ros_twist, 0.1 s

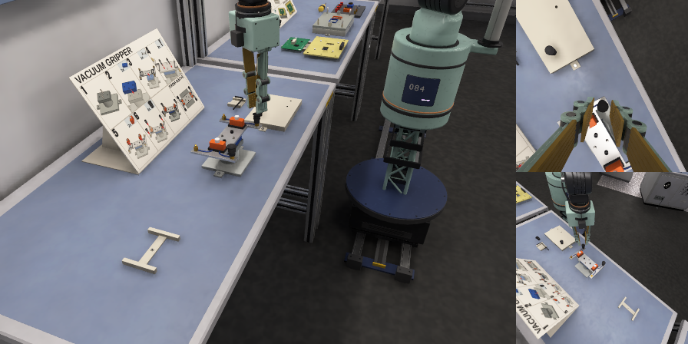R 796 -436 156, 1 4 -100, 58 81 4, 32. Base. Camera 1777 -50 682, -75 -29 -59, -36 93 0

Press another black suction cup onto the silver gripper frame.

twist: {linear: {x: -0.185, y: -0.068, z: -0.013}, angular: {x: -0.02, y: 0.03, z: -0.41}}
gripper: {position: 0.037}
cmd_vel: {linear: {x: 0.000, y: 0.000}, angular: {z: 0.00}}
